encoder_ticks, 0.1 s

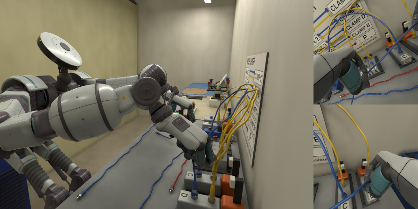R joints 121 49 -69 78 58 -71 70, 987 -369 144, 23 31 -92, 82 -57 1, 0, tips 23 50 134, 28 65 136, 9 56 79. L joints 134 15 -85 84 56 -86 73, 887 -110 155, 9 1 -100, -99 -8 -9, 0, tips 24 -47 134, 28 -66 136, 9 -56 79. Torso joints 280. Base. Camera 1027 -892 433, -30 93 -22, 95 32 1
3427,2608,1265,2941,2710,1241,2849,0,23,50,134,28,65,136,9,56,79,3569,2215,1085,3003,2684,1071,2881,0,24,-47,134,28,-66,136,9,-56,79,280,0,0,2048

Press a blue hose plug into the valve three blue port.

3457,2608,1257,2960,2722,1214,2825,0,24,56,131,29,59,132,9,56,79,3578,2251,1090,3045,2709,1078,2855,6,24,-36,134,26,-80,135,9,-55,88,279,0,0,2048
